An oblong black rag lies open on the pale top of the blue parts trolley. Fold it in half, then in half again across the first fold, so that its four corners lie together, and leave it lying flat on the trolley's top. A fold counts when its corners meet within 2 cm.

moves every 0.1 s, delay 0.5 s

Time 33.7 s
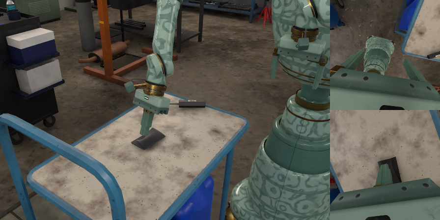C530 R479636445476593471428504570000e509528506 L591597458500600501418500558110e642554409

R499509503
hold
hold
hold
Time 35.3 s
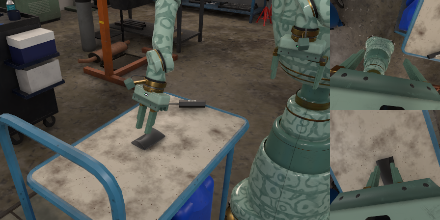C530 R479632448475594475428500570030e507534514 L591597458500600501418500558110e642554409

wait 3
R490508499502500498477
R482516496504500496470
R485519496503500497500
R492517498
R494513500
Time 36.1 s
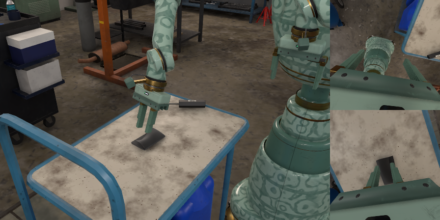C530 R479632448476594475428500570030e506533515 L591597458500600501418500558110e642554409

R494510500500500500500
R495508500
R496507500
hold
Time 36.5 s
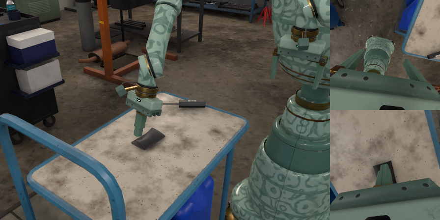C530 R474638446479595479429500570000e510540510 L591597458501600501418500558110e642554409

R500501501
hold
hold
hold
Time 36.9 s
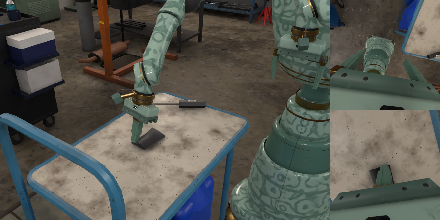C530 R471643446480596479428500570000e513546507 L591597458500600501418500558110e642554409

hold
R500493501
R501486501500500500510
R503484500500500501507
